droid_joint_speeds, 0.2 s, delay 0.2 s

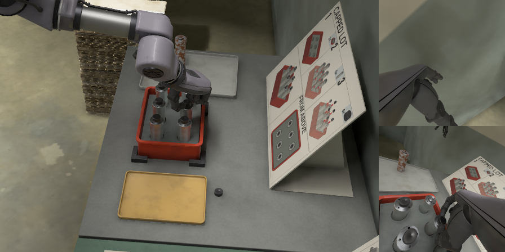R joints -25 20 105 46 -51 -48, 295 -300 913, 0 0 -100, 76 66 0, 6, tips 15 31 107, 22 59 108, 5 45 63, -12 42 56, -28 40 51. L joints 21 19 73 22 -58 -7, 592 425 1036, 0 0 -100, -100 0 0, 96, tips 15 12 123, 26 -105 124, 5 -106 125, -16 -106 122, -40 -102 103. Torso joints 705. Base. Camera 345 -1256 1751, -3 73 -69, 100 8 4

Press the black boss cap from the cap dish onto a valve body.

[-0.01, 0.01, 0.05, -0.02, -0.02, 0.04, 1.00, 0.000, 0.000, 0.000, 0.000, 0.000, 0.000, 0.000, 0.000, 0.000, 0.000, 0.000, 0.000, 0.000, 0.000, 0.000, 0.00, 0.00, 0.00, 0.00, 0.00, 0.00, 0.00, 0.000, 0.000, 0.000, 0.000, 0.000, 0.000, 0.000, 0.000, 0.000, 0.000, 0.000, 0.000, 0.000, 0.000, 0.000, -0.001, 0.000, 0.000, 0.00]
